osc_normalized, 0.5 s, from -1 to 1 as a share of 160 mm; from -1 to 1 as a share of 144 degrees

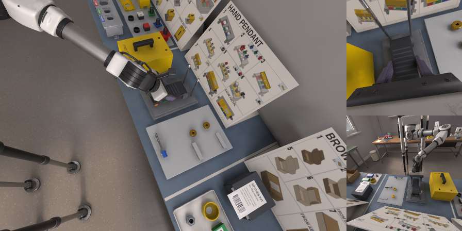R 797 103 63, 62 2 -78, 3 -100 -1, 57. Base. Camera 586 -208 652, 28 32 -91, 90 -41 14

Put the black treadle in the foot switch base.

[0.001, 0.001, -0.058, -0.002, -0.001, 0.001, 0.14, 0.000, 0.000, 0.000]
